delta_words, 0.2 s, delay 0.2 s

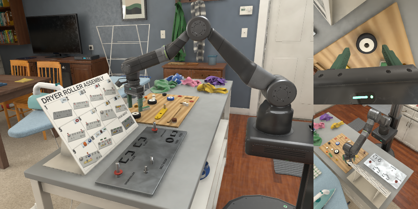R -129 417 1169, 0 100 0, -68 0 73, 76. Base. Camera 484, -1 33 94, 100 4 0

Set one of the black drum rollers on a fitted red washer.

R left 2 down 25 away 1 tipaway 0 B500500500
